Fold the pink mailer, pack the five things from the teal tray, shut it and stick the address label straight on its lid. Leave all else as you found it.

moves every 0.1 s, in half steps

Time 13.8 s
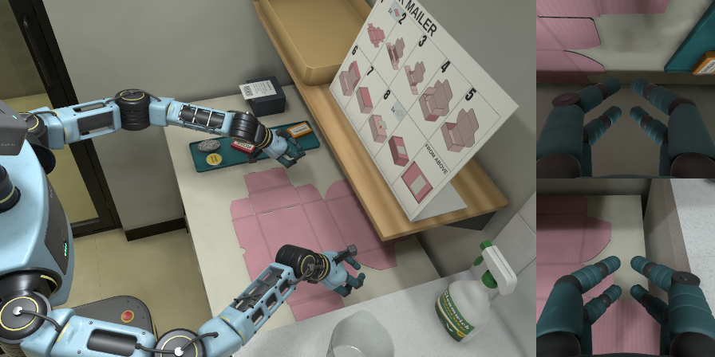C551 R563750376571567523532499405010t519487631i519513631m481513631r481487631e469705310 L532752474570568522468502595009t519513631i519488631m481488631r481513631e417712476

R522604501 L524604500
R514588502e498536541 L515586501
R506568501 L505568498
R497548501 L497548496
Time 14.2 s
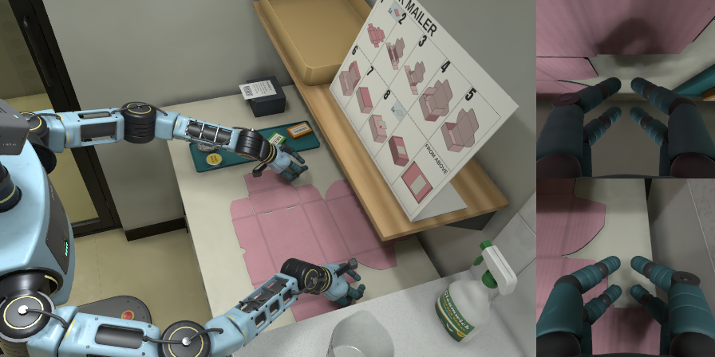C551 R566764377571567523532499405010t519487631i519513631m481513631r481487631e469711316 L535766474570568522468502595009t519513631i519488631m481488631r481513631e420717470

R490534498 L492534494
R482520496 L484520492
R472508493 L475510488500502500500
R460504492499500502500 L461504488499500502500
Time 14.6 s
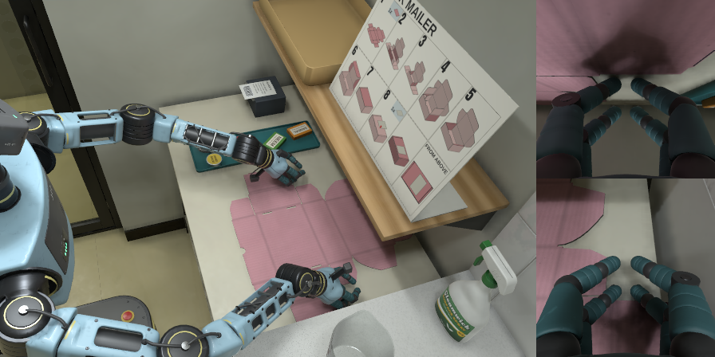C551 R563767376571567523532498405010t519487631i519513631m481513631r481487631e468713314 L533769473571568522469502595009t518513631i519488631m481488631r481513631e419720470

R451504490499500506500 L451504488499500506500
R443502491498500510500 L441504490498500510500i500499500e467500542
R434502489497500512500e494490457 L434504489497500512500e463496545
R430502489497500512500r500499501e495486460 L427504490496500514500
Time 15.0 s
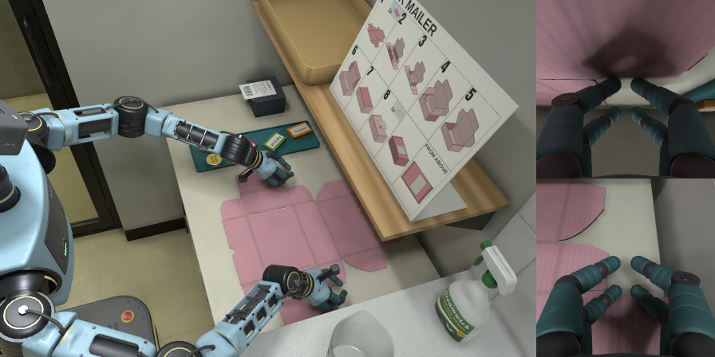C551 R554768374568570522532499405010t519487631i519513631m481513631r481488631e467713307 L523769471568571521469502595009t518513631i519488631m481488631r481513631e413720477

R425504489496500514500 L425506489496500514500i500498501
R422504488496500514500r500498501 L419506488496500514500
R418504486495500515500 L416506487495500515500t501501500
R416504487494500517500 L411506487495500515500
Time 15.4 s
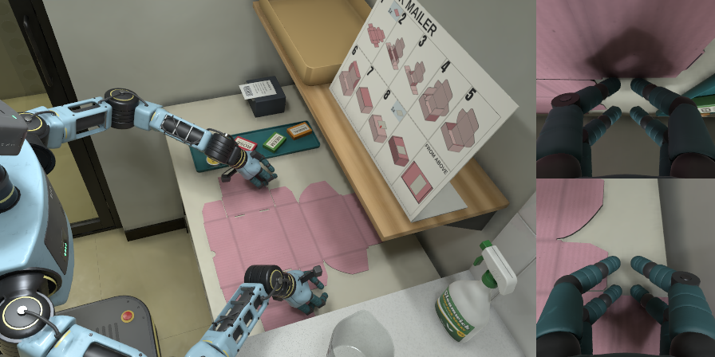C551 R541768372563575521532499405010t519487631i519513631m481513631r481488631e465711299 L510769468562576519468502595010t518513631i519487631m481488631r481513631e406720485

R414504486494500517500m500500501 L411506487494500517500
R414504486494500517500 L411506487494500517500
R414504486495500515500r500497501e488490470 L413506488494500517500
R417504488495498515500 L417506488495500515500
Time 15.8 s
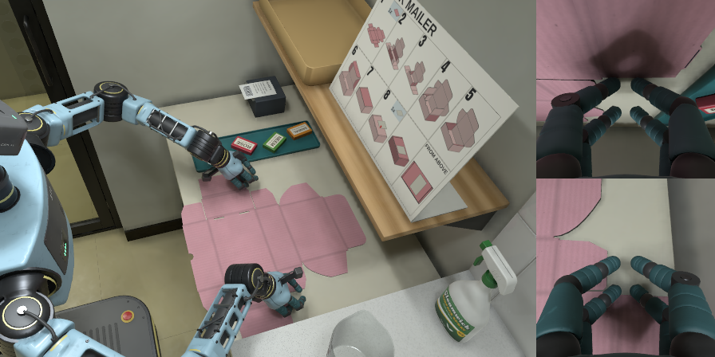C551 R527768370556580519532499405010t519487631i519513631m481513631r481487631e463710292 L495770466556581517468502595010t519513631i519487631m481488631r481513631e398719491

R421504489495498515500 L419506488497500516500
R423504490495500515500r500498500 L420508487497500516500
R423506490495500515500 L422508488495498515500
R431506492496500514500m500501500 L432508490496498514500
